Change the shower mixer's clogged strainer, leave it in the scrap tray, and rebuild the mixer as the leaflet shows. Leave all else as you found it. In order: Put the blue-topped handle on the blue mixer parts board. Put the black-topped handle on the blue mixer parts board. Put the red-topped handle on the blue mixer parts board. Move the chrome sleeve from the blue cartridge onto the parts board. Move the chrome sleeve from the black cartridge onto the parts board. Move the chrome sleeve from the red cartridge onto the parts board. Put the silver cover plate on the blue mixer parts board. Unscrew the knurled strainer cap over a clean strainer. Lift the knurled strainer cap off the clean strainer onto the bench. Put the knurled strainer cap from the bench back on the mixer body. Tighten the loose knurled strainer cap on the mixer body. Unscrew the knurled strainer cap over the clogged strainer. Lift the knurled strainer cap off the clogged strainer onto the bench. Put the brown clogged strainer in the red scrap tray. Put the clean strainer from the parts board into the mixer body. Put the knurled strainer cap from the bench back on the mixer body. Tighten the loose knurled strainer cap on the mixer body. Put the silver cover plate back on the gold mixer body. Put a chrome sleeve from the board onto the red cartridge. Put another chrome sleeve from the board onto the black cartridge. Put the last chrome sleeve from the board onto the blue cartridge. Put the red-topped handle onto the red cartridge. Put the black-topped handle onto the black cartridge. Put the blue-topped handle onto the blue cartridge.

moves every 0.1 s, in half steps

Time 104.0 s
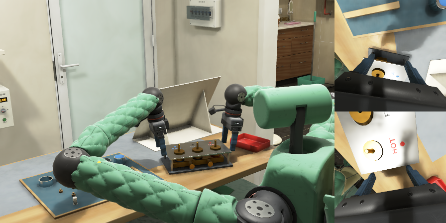C517 R561680683488599495474501597085e680651731 L492677667515599502476502597084e432639552

R499504496e498498501 L507532500
R499502496 L504524499
L503514498
L500506497
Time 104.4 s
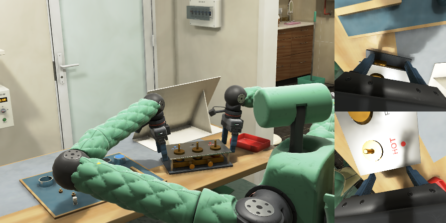C517 R560681683488599495474501597085e680651731 L493682667515599502476502597084e432641552

hold
hold
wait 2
L499498496
L498498494
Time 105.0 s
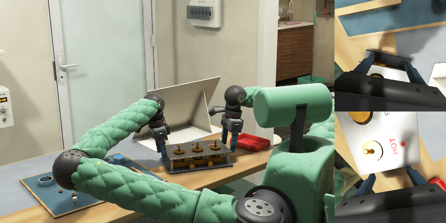C517 R560681683488599495474501597085e680651731 L492682667515599502476502597084e432641552

hold
hold
hold
R500498497 L503494498
R499500498 L506494498
